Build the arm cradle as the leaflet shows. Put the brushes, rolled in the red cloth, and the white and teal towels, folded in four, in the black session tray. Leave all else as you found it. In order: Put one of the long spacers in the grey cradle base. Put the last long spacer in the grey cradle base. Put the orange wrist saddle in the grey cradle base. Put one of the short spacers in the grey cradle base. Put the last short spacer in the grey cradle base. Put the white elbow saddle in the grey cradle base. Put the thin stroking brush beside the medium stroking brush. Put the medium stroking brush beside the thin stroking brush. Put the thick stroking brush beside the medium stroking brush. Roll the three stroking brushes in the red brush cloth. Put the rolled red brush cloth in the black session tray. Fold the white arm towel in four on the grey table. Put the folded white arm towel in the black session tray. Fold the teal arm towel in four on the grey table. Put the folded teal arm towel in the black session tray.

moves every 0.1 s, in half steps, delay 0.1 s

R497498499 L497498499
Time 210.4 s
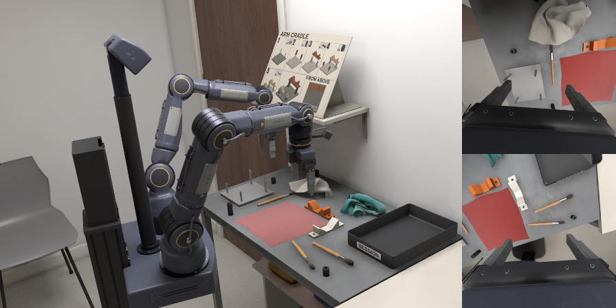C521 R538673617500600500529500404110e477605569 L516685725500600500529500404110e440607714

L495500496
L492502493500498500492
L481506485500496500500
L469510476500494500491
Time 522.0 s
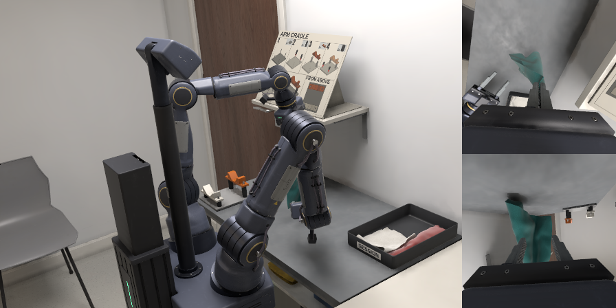C521 R539700641493528596400501493047e535610561 L542650668523595520561469573002e451597647

R485508510507504501500 L503498496500490500500
R484508509505504502500 L504498495500488500500
R482506509505504502500 L503498494500488500500
R483506511506504499500 L503498494502490499500
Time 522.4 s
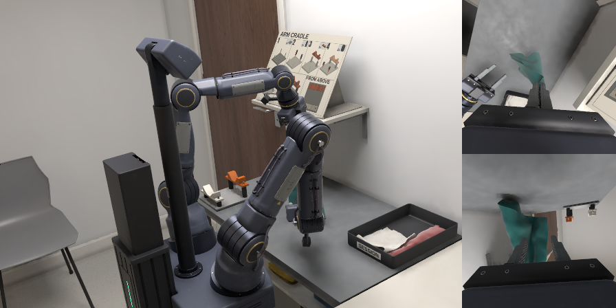C521 R535702643496523597400500496048e539613566 L544650666521595522554469578002e453598645

R483508511506504499503 L503496494502490499500
R486506508505504502503 L502496495500488500500
R489506506504504500495 L502498495499488498500
R489504506504502500500 L503498496499492498500
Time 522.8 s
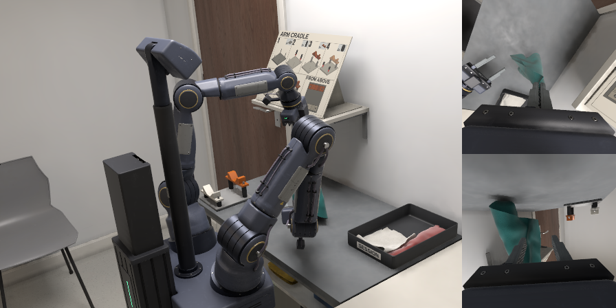C521 R533704645499519598400500499051e543617571 L545650665520595524547469582002e455598643

R489502506 L501498497500494500500
R495500503503502501505
R495500503 L497498499500498500500
L498498501500498500500
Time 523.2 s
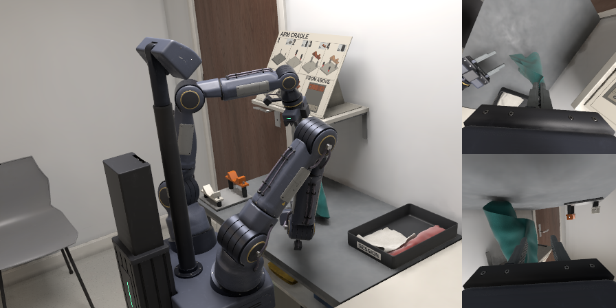C521 R532705646500517598400500500046e544619573 L545650665519595525545469584002e456598642

R497498499
hold
hold
hold
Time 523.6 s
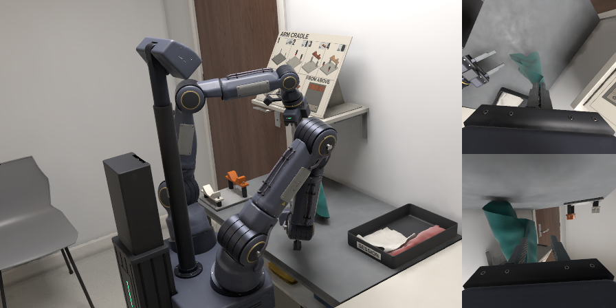C521 R531704646500517598400500500046e544619573 L545650665519595525545469584002e456598642

hold
hold
hold
hold
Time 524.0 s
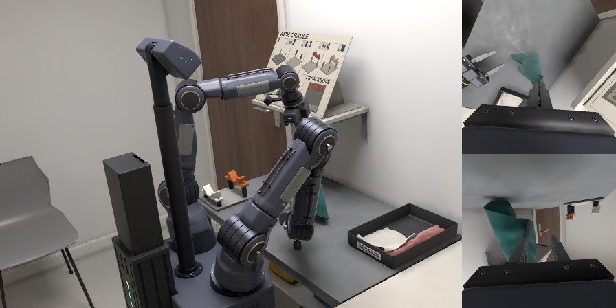C521 R532704646500517598400500500046e544619573 L545650665519595525545469584002e456598642

hold
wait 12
R498500501
R500500504502502499503
R501502506504504500500
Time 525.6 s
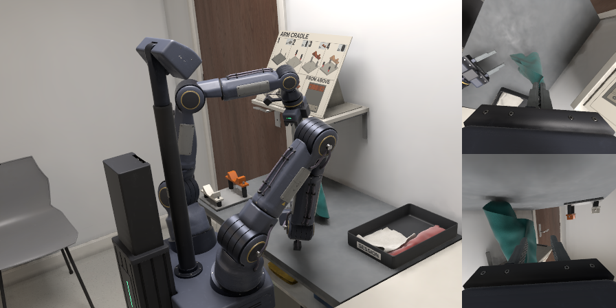C521 R532705646501517599400500501046e544619574 L545650665519595525545469584002e456598642

R502504508506504499495
R502506512508506498500
R504508516509508500489
R505508518509508500500
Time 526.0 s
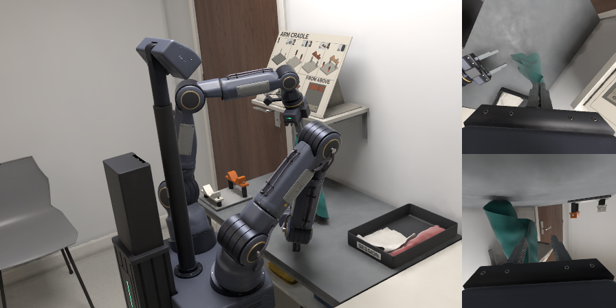C521 R533706649505511599400500505048e548625579 L545650665519595525545469584002e456598642

R503506519509508500488
R501506520506506499500
R499506519504504500500
R500502521
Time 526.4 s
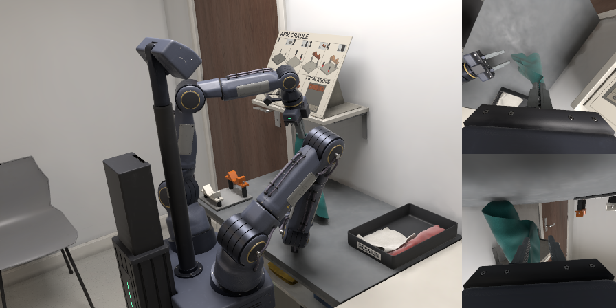C521 R534708653510506599400500510036e551630585 L545650665519595525545469584002e456598642

R501500522
R501498522502500499500
R500498521502500499497
R500500516500500500507
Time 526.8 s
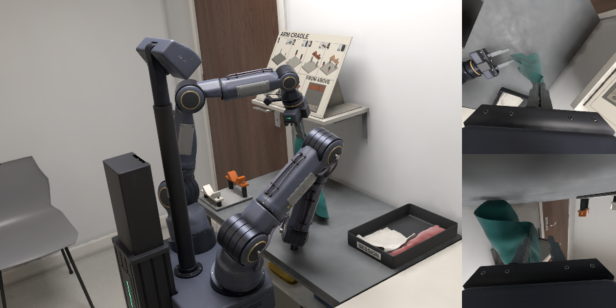C521 R534708658510505599401500510036e550631587 L545650665519595525545469584002e456598642

R502502512
R502500508
hold
hold
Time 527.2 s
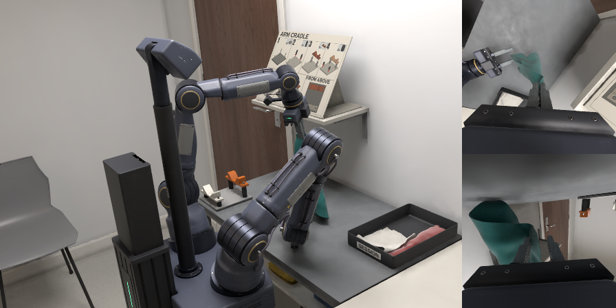C521 R535708660510505599401500510033e550631588 L545650665519595525545469584002e456598642

R499500498500500500491
hold
hold
hold
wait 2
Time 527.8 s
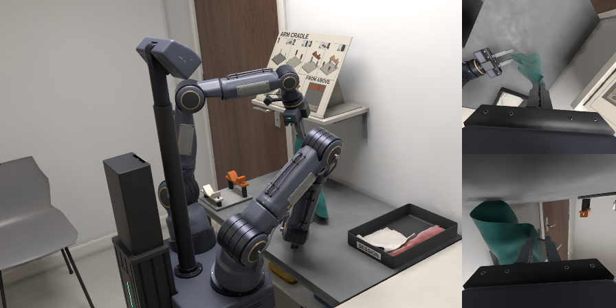C521 R535708660510505599401500510024e550631588 L545650665519595525545469584002e456598642

R498498501500500500492
hold
hold
R499498498500500500492
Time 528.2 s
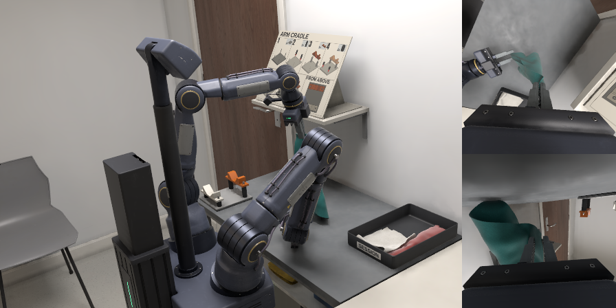C521 R535708660510505599401500510016e550631588 L545650665519595525545469584002e456598642

R499498498500500500493
hold
hold
R497500499500500500495
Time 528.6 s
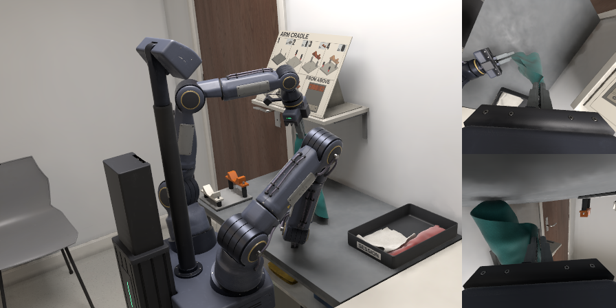C521 R535708660510505599401500510008e550631588 L545650665519595525545469584002e456598642

hold
hold
hold
hold
hold
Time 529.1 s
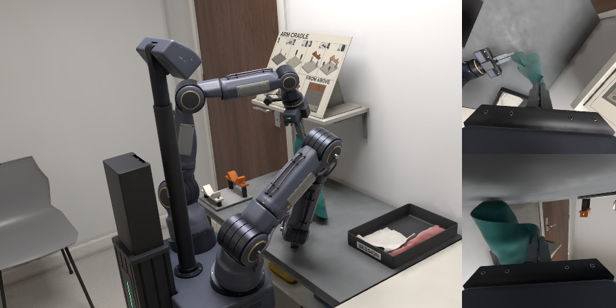C521 R535708660510505599401500510002e550631588 L545650665519595525545469584002e456598642

hold
hold
hold
hold
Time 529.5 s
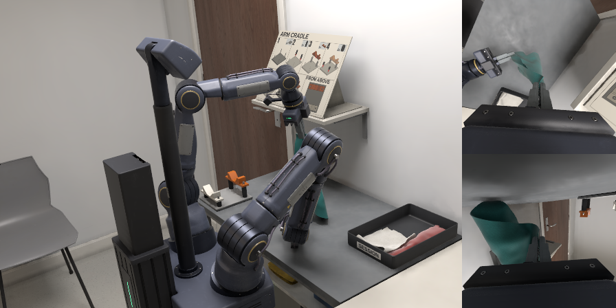C521 R535708660510505599401500510002e550631588 L545650665519595525545469584002e456598642

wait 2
R499498498499500498500 L497500499
L496500500500502500500
R500498496 L496500500501504497500
R499498494497500499500 L497500499501504497500
R500496491496498497500 L497498499501506497500
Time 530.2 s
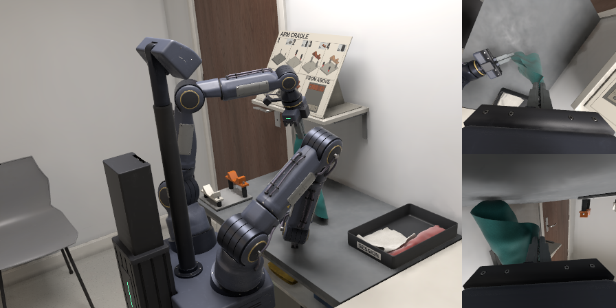C521 R535708660510506599401500510002e550630587 L545650665520595525546468583002e455598642

R499496489496498497500 L496498500501508497500
R501498488495500498500 L494500501501510497500
R500498487495498498500 L495500503503512496500
R500498487494498497500 L495500503503514496500
